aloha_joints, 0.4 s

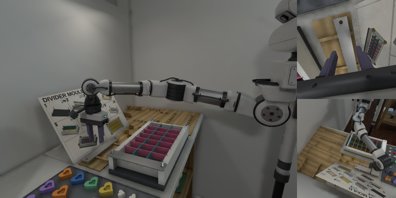R joints 4 98 -89 49 -84 96 -45, 877 236 74, 0 1 -100, 100 0 0, 45. Torso joints 580. Base. Camera 401 711 397, 42 -88 -24, -91 -42 -3
[0.078, 1.717, -1.561, 0.854, -1.465, 1.669, -0.789, 0.41, 0.580, 0.000, 0.000, 0.000]

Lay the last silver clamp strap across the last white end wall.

[0.092, 1.694, -1.570, 0.879, -1.475, 1.643, -0.779, 0.41, 0.580, 0.000, 0.000, 0.000]
